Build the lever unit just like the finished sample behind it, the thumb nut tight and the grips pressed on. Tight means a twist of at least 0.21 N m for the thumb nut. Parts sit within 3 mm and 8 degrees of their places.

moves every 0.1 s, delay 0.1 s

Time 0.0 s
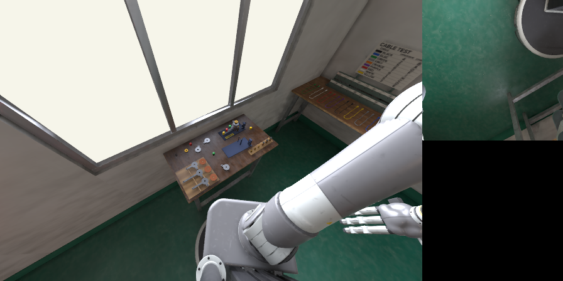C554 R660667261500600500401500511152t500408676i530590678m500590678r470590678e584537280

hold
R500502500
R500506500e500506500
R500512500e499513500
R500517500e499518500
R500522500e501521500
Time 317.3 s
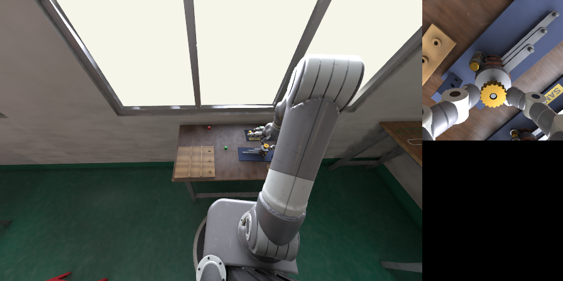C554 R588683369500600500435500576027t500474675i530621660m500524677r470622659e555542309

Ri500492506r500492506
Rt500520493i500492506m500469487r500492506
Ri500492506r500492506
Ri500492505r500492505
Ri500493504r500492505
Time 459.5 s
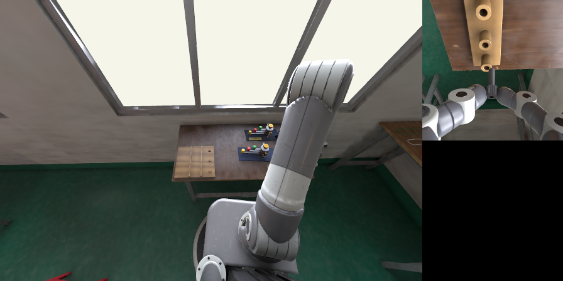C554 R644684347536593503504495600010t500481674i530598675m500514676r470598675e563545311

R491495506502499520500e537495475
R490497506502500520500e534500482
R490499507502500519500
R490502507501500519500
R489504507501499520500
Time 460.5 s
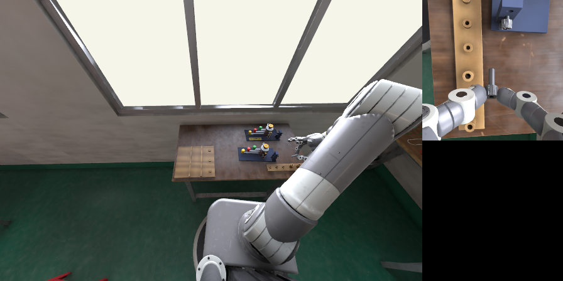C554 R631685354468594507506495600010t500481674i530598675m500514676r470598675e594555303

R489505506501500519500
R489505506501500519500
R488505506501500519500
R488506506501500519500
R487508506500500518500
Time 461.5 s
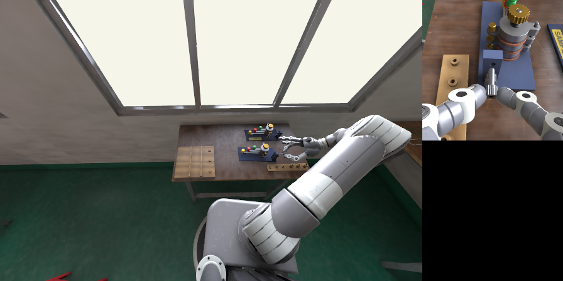C554 R618691359424565508507496600010t500481675i530598675m500514676r470598675e614581305

R497503501
hold
hold
R499500500
hold
R500500500
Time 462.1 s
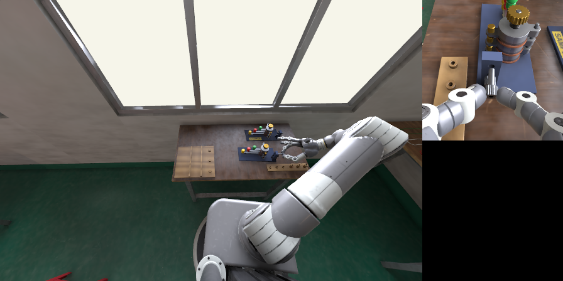C554 R617692360423563508507496600010t500481675i530598675m500514676r470598675e615583306

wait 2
R499500500
R499499500500499500500
R499499500
R499500501500499500500
hold
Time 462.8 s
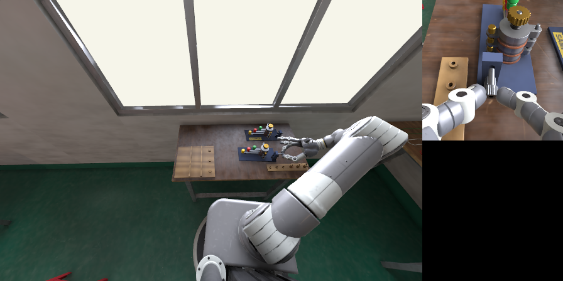C554 R617692360423564507506496600010t500481675i530598675m500514676r470598675e615583306

R499500500
hold
hold
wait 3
R499499500
hold
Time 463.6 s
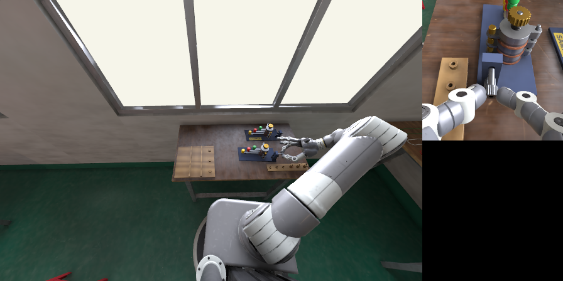C554 R616692360423564507506496600010t500481675i530598675m500514676r470598675e614582306

R498500500
hold
R499500500
R499500500
hold
R499500500
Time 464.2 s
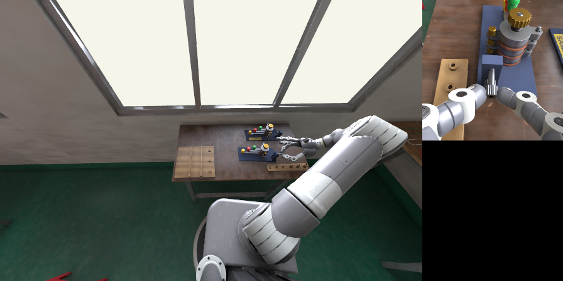C554 R616692360423563507506496600010t500481675i530598675m500514676r470598675e614582306

hold
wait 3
R499500500
R498500500
R497499500
R496499500
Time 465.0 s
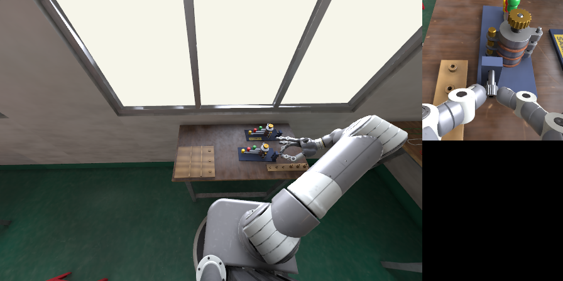C554 R615692360423564507506496600010t500481675i530598675m500514676r470598675e614582306

R496500500
R496500500
R496500500
R496500500
R496500500
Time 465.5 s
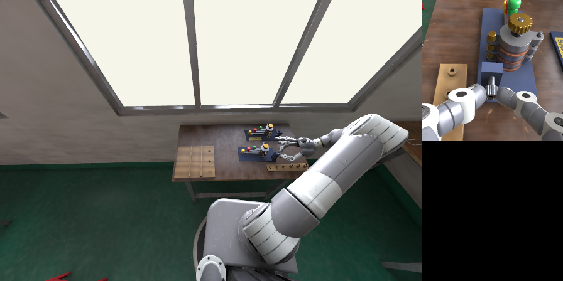C554 R612692360423564507506496600010t500481675i530598675m500514676r470598675e613580306

R496500500
R497499500
R498499500
hold
R499500500
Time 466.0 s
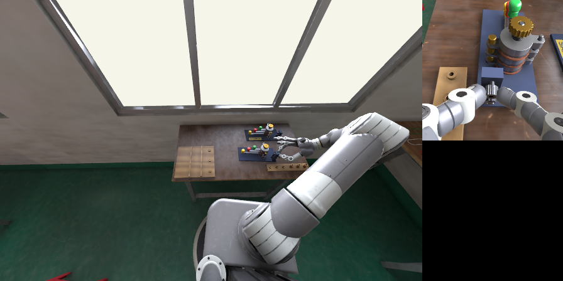C554 R611692360423564507506496600010t500481675i530598675m500514676r470598675e613580306

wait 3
Rt500506498m500490496
Rt500500501m500499500
Rt500499500m500501500
Rt500497500m500502500
Rm500502499
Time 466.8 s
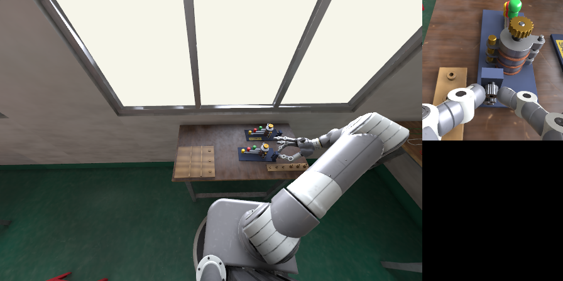C554 R611692360423564507506496600013t500479676i530598675m500516677r470598675e613580306

hold
Rm500501500
Rt500499500i500513492m500504501r500513492
Rt500499500i500516490r500516490
Rt500499500i500516490m500504501r500516490
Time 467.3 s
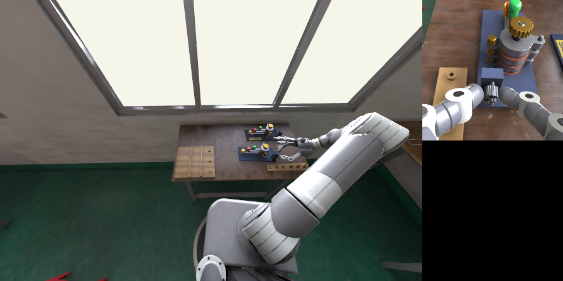C554 R611692360423564507506496600018t500477676i530604672m500519677r470604672e613580306

Rt500499500i500515489m500503501r500515489
Ri500511491r500511491
hold
Rt500499500
R501500500i500502498r500502498
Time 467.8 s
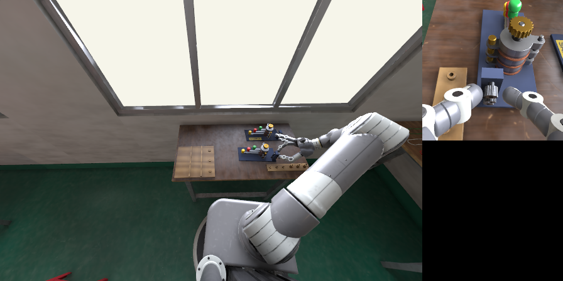C554 R611692360423564507506496600023t500476676i530623658m500522678r470623658e613580306

R502500500
R504500499
R505500499
R506500500
R506500500
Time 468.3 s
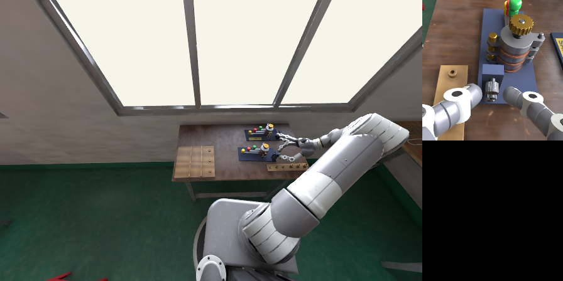C554 R613692360423563507506496600023t500475676i530624657m500522678r470624657e613581306

R505500500
R504500500
R503500500
hold
hold
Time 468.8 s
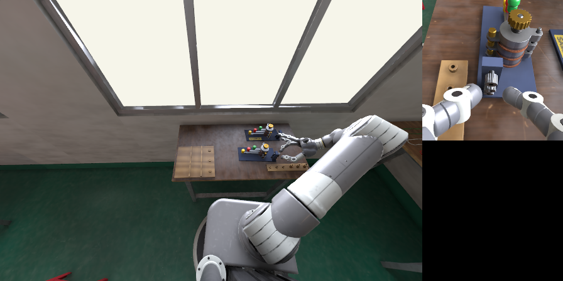C554 R615692360423563507505496600023t500475676i530624657m500522678r470624657e614582306

hold
Rt500502500m500498500
Rt500505498i500496504m500492497r500496504
Rt500501500i500501500m500499500r500501500
Rt500505499i500498502m500494498r500498502
Rt500501501i500501499m500502502r500501499
Rt500503499i500500499m500495499r500500499
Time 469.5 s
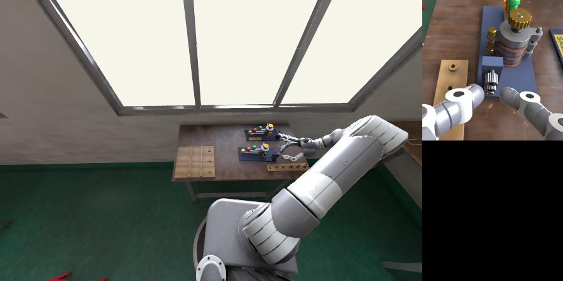C554 R615692360423564507506496600015t500479675i530623659m500517676r470623659e614582306

Rt500498501i500502498m500503502r500502498
Rt500499501i500504496m500502501r500504496
Ri500504496m500501501r500504496
R499500500t500504499i500502498m500494498r500502498
Rt500503500i500504497m500497500r500504497
Rt500504498i500504497m500495498r500504497
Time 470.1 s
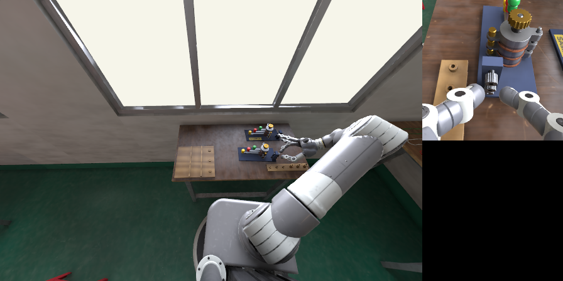C554 R615692360423563507506496600012t500480675i530620661m500515677r470620661e614582306

Rt500509497i500500499m500488495r500500499
Rt500501500i500501499m500498500r500501499
Rt500503499i500499501m500495499r500499501
R499500500t500498502i500505495m500507503r500505495
Rt500502499i500503497m500497499r500503497
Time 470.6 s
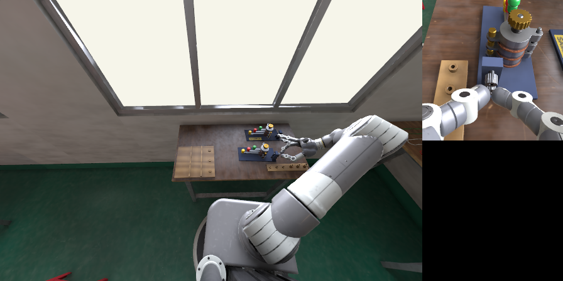C554 R615692360423564507506496600001t500485674i530620661m500509675r470620661e614582306

Rt500499502i500504496m500503503r500504496
Rt500501500i500504496m500498500r500504496
Rt500506498i500501499m500490496r500501499
Rt500501500i500505496m500498500r500505496
Rt500505498i500503498m500493497r500503498
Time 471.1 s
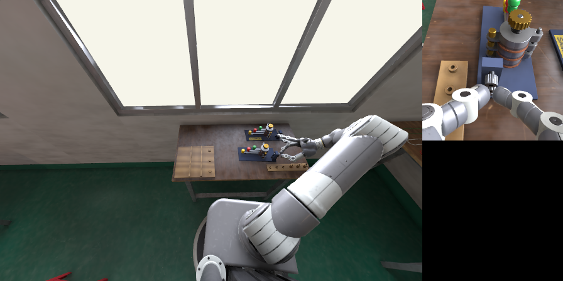C554 R615692360423564507505496600000t500486674i530619662m500507675r470619662e614582306

Rt500502501i500506495m500500502r500506495
R498500499t500502501
R497500499t500502501
R497500500t500504501
R497500501t500502499m500498499
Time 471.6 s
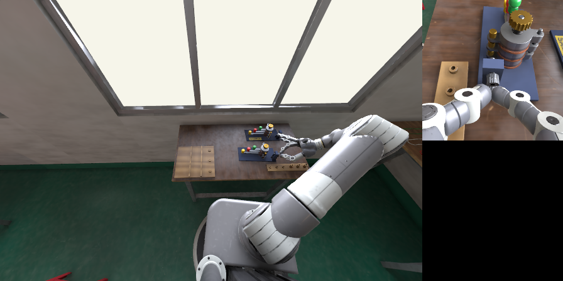C554 R614692360423564507506496600000t500487676i530624658m500508678r470624658e614581306

R497500501t500507497i500498502m500489495r500498502
R496499500t500512494i500494505m500481491r500494505
R495500500t500515493i500492507m500477489r500492507
R494500500i500492506r500492506
R494500500i500492506r500492506
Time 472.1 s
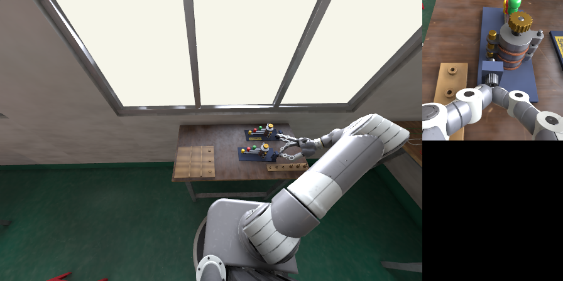C554 R613692360423564507506496600000t500489675i530618663m500506677r470618663e613580306

R493500500i500492506r500492506
Ri500492505r500492505
Ri500493505r500493505
Ri500496502
R493500501500499501500i500496502r500496502
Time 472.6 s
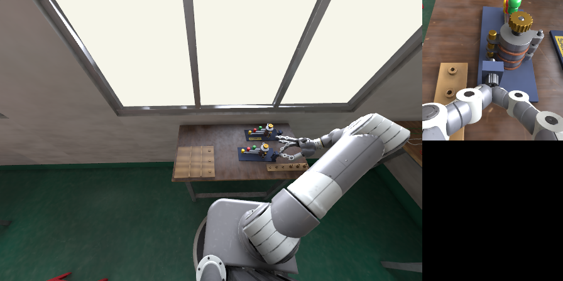C554 R613692360424564507506496600000t500489675i530607671m500506677r470607671e613580306

Ri500500499r500501499
Rr500502499
R493500500r500498501
R494500500r500497502
R496500500r500499501
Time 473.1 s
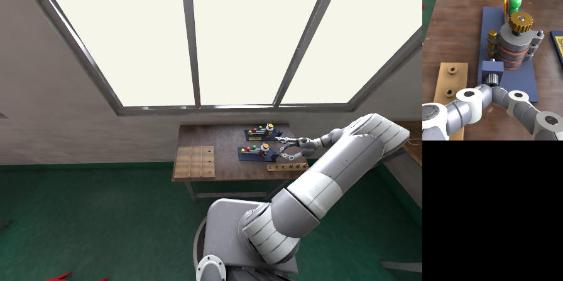C554 R613692360423564507505496600000t500489675i530601675m500506677r470605672e613580306

R498500500r500499500
R501500500r500501499
R505500500
R507502499r500497501
R505507499
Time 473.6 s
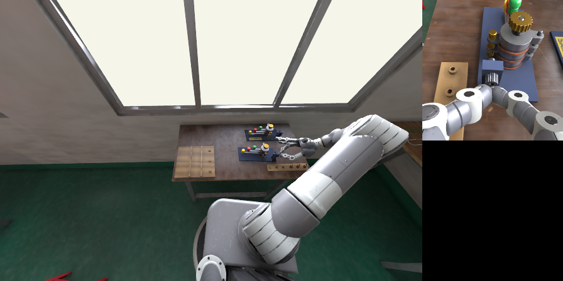C554 R615692360423564506505496600000t500489675i530601674m500506677r470605672e614582306

R502510500r500496502
R501510501r500495502
R500509500
R498507500r500496502
R497504500r500497501
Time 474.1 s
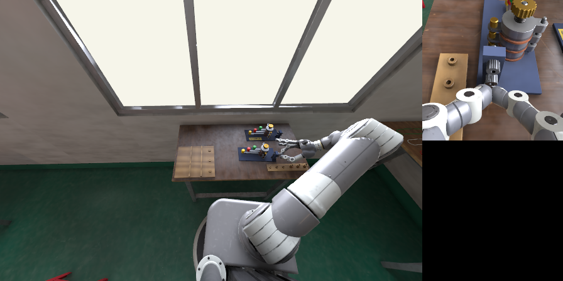C554 R616697359423563506505496600000t500489675i530601674m500506677r470597675e616586307

R497501500
R497500500
R497500500
R497500500
R497500500
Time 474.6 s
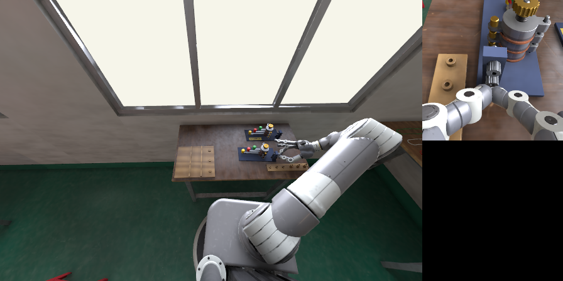C554 R614698360423563506505496600000t500489675i530601674m500506677r470594676e615585307

R496500500
R496499500
R495500500
R494500501
R494500501
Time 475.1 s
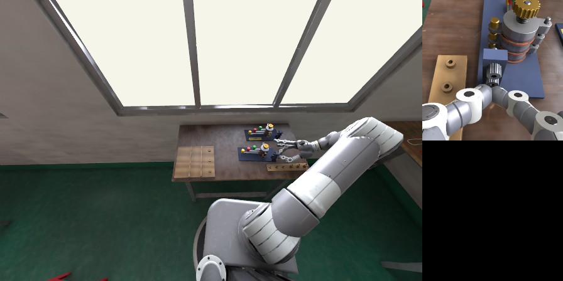C554 R613698360423564506505496600000t500488675i530601674m500506677r470594676e614584307

hold
R493500501
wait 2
R494500500
R495500500
R496500501
R498500501
R500500500
R502500500
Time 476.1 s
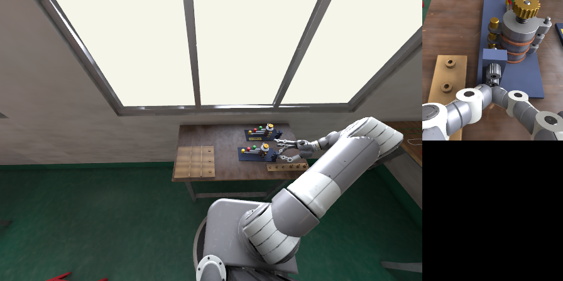C554 R613698360423564506505496600000t500488676i530601674m500506677r470594676e615585307

R504500500
R506500500
R506500500
R505500499
hold
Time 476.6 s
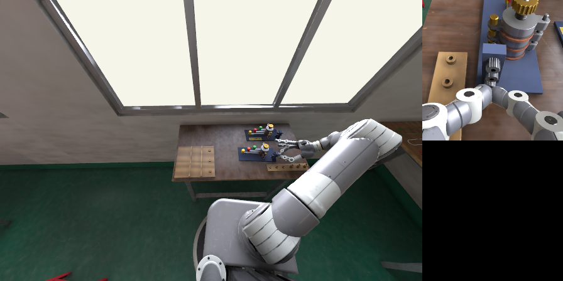C554 R616698360423563506505496600000t500489675i530601674m500506677r470594676e616587307

R501500500
hold
hold
R500501500500500498500
R500502500501501497500
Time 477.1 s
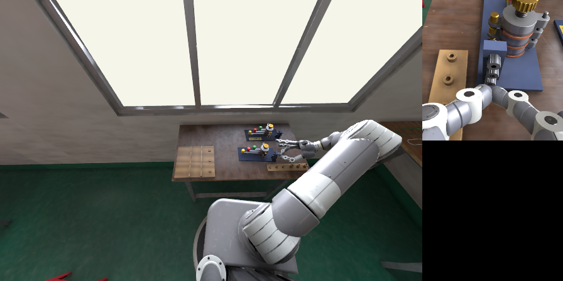C554 R617698359424564506505496600000t500489675i530601674m500506677r470594676e616586307

R499503499502502494500
R499506498503502491500
R497508499504502488500e486476501
R497509499504502486500
R496506498503501489500
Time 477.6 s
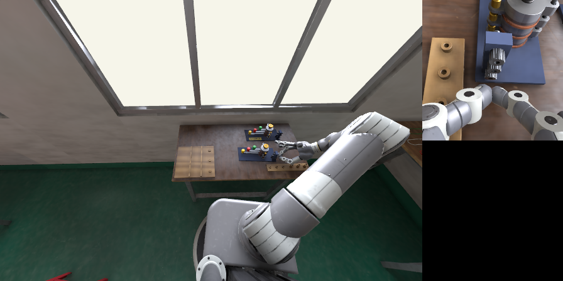C554 R616703359437576513507489599000t500489675i530601674m500506677r470594676e610576306

R496504498502501493500
R497502499502501496500
R496501500
R497500501
hold
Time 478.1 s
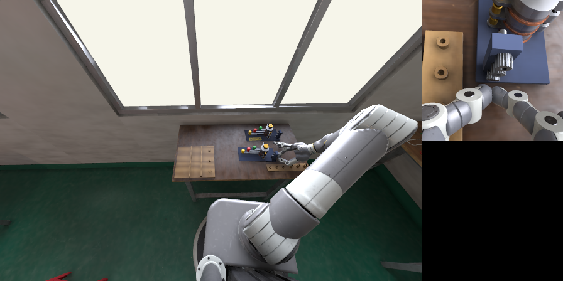C554 R614704359442580516508486599000t500489675i530601674m500506677r470594676e608572306

hold
hold
R499500499
hold
R499499499
R498499498
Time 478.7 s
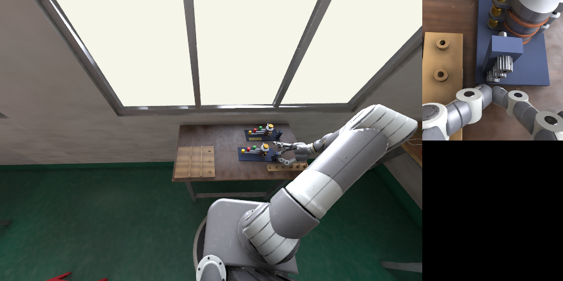C554 R614704359442580516508486599000t500489675i530601674m500506677r470594676e608572305

R498500498
R498500499
R497500499
R497500500
R497500500
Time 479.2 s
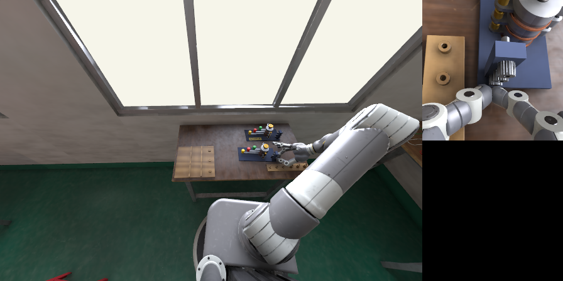C554 R613704358442580516508486599000t500489675i530601674m500506677r470594676e608571305

R497500500
R496500500
R495500500
hold
R495501500
hold
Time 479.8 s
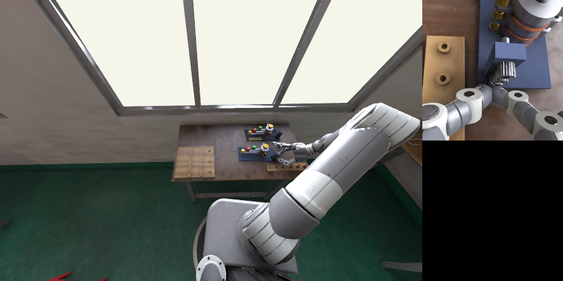C554 R612704358443580516508486599000t500489675i530601674m500506677r470594676e607570305

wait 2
R496501500
R498501500
R500501500
R503501500
R505500500
R506500500
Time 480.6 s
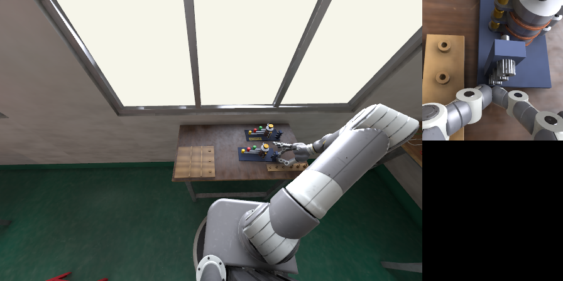C554 R614704358442580516508486599000t500489675i530601674m500506677r470594676e608572305

R505500500
R504500500
hold
R501500499
hold
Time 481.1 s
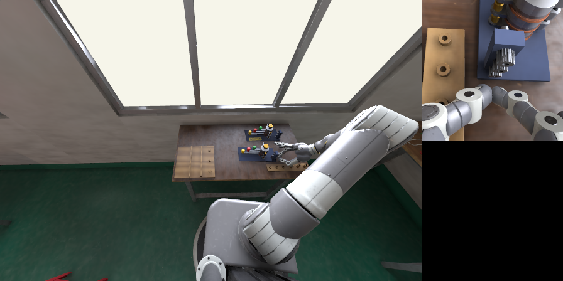C554 R615704358442580516508486599000t500489675i530601674m500506677r470594676e609572305

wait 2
R501499500
R503498500
R507496500
R510493500499499500500i500506497m500479489r500501500
R512485499498499500500t500509496m500486493r500508496
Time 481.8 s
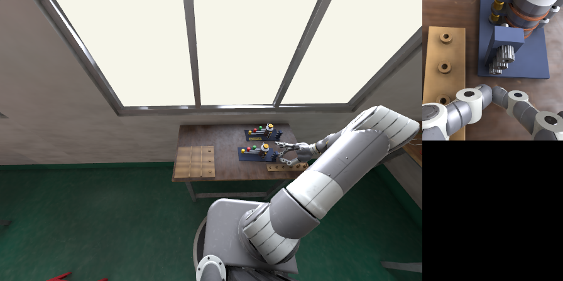C554 R618703358442580515507486599000t500489675i530601674m500506677r470594676e609572305

R513478498498498500500t500502499i500511492m500497498r500520489
R514473497497498500500t500489500i500515489m500514501r500522487
R514471496497498500500t500496500m500507501r500520486
R514472497497498500500t500490500i500512490m500513501r500513490
R513473497497498500500t500496500i500508493m500505500
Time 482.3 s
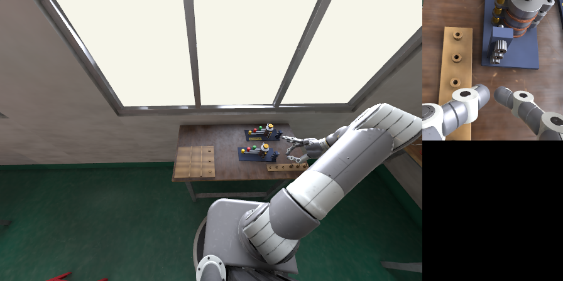C554 R625689356442581510504491599008t500483676i530618663m500514678r470619662e607568303

R511476497497498501500t500489500m500511500r500504497
R510479497497498501500t500496500m500504500
R510482497498498500500t500489500m500510500
R509483498t500496500m500504500
R508483497498499500500t500489500m500511500
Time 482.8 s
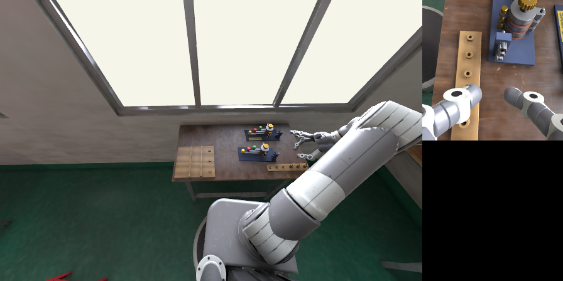C554 R631677354442581505501495600030t500472676i530625657m500526678r470624658e606565301

R507483497t500496500m500504500
R508484498498499501500t500489500m500510500
R508483497498498501500t500496500m500503500
R508483497t500489500m500510500
R507484497499499500500t500496500m500503500
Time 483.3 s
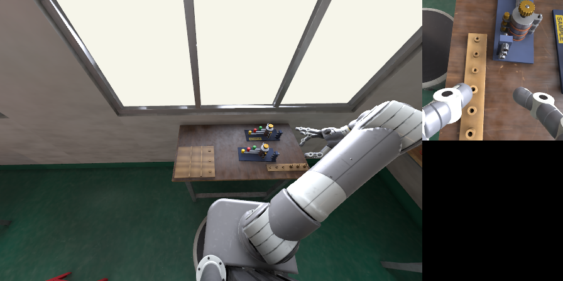C554 R636668353441581501499498600050t500462676i530625657m500536678r470624658e606565300

R507486497498499500500t500489500m500511500
R506488498t500497500m500503500
R504492499t500489500m500511500
R502495499499499500500t500484500m500516500
Rt500476500m500523500
